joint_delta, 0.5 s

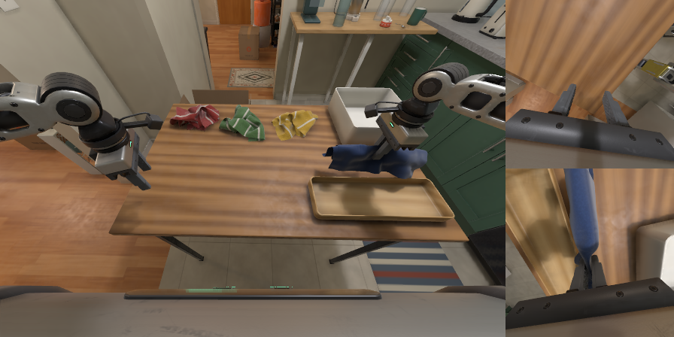R joints 76 67 -84 96 84 -85 -60, 440 -366 959, -1 -1 -100, 100 -2 -1, 9. L joints 90 71 -98 126 85 -84 -15, 345 271 983, 0 0 -100, -95 -32 0, 50. Torso joints 475. Base. Head 0 54. Camera 113 0 1338, 58 0 -81, 0 -100 0

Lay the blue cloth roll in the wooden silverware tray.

R482471496466489523492499
